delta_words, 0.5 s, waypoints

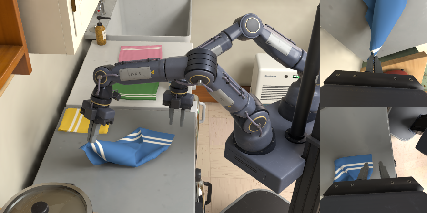R 53 1047 1303, -6 98 -20, 95 0 -30, 30. L -240 945 1093, -26 91 -33, 78 0 -63, 2. Camera 1117, -1 60 80, 100 1 0

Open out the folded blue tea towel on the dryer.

R left 27 down 19 near 27 ccw 1 L right 0 tipaway 0 open 3
